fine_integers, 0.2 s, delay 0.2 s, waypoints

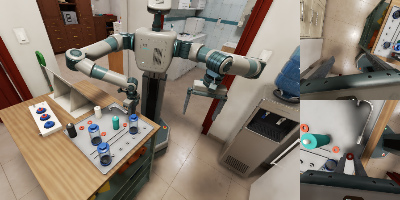R 448 -44 43, 1 0 -100, -97 23 0, 29. L 587 347 297, 0 0 -100, 0 -100 0, 128. Base. Camera 1125 201 727, -79 -15 -60, -24 97 8
44846,-4396,4345,-19521,24561,-46,2905,58668,34677,29691,31405,10,-41,12800,0,0,0

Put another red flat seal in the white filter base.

44802,-4410,6197,-19581,24637,-60,2453,58683,34706,29710,31413,10,-19,12800,26,13,11
